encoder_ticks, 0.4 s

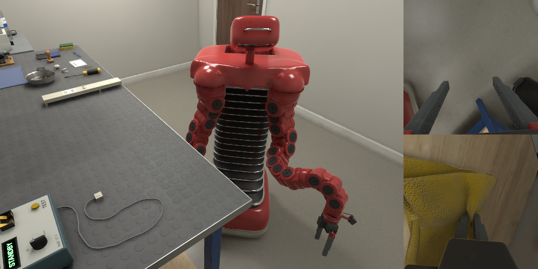R joints 56 10 -15 9 -26 -9 -93, 651 -455 279, 59 -32 -75, 66 -35 67, 9. L joints 49 9 -31 26 -53 -39 -142, 542 370 473, 24 -7 -97, 97 7 23, 80. Torso joints 312. Camera 1235 -34 1496, -80 -13 -58, -16 99 0
2688,2158,1874,2147,1753,1941,985,9,2608,2145,1698,2345,1448,1600,429,80,312

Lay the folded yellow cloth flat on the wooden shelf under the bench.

2687,2157,1875,2148,1752,1943,985,8,2608,2145,1698,2345,1448,1600,429,80,312
